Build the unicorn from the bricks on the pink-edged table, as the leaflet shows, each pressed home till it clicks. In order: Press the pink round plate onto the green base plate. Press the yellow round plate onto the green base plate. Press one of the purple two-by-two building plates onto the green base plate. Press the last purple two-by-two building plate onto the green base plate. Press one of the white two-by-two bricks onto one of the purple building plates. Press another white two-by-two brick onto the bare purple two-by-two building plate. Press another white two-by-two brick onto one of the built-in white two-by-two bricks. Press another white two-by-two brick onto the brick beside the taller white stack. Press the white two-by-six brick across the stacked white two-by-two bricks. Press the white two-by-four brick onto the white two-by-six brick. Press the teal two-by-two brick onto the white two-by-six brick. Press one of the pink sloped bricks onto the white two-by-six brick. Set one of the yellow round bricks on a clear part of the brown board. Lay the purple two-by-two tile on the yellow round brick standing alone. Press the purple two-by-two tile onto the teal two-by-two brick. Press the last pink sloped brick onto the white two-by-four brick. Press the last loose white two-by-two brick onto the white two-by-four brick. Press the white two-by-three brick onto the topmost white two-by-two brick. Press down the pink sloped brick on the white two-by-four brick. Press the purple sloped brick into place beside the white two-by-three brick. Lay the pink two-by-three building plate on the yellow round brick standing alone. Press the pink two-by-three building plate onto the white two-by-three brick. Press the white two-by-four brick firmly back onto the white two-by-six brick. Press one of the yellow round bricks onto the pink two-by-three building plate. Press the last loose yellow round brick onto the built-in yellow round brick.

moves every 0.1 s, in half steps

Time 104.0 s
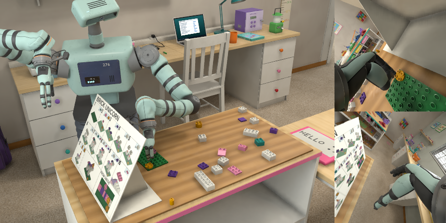C526 R393614516500600497514497401081t513490603i518589604m503589605e319570568 L475684522500600500480500598000t517463568i515460604m505464562e521663596

Li500499500
hold
hold
Lt500500506i499491503
Lt499507524i498475504
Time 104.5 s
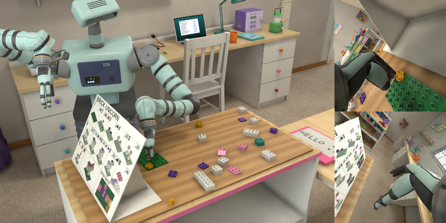C526 R393614516500600497514497401081t513490603i518589604m503589605e319570568 L475684522500600500480500598000t517463571i514458605m505464562e520663596

Lt496527536i497464503
Lt496542529i499460498
Lt497541513i500469496
Lt499524501
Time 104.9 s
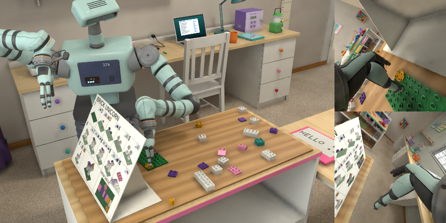C526 R393614516500600497514497401081t513490603i518589604m503589605e319570568 L475684522500600500480500598051t513504605i513417606m505464562e520663596

Lt499511498
Lt500504499
hold
L501496502t500494501i500503501
L507488499500504500500t500490498i500508500
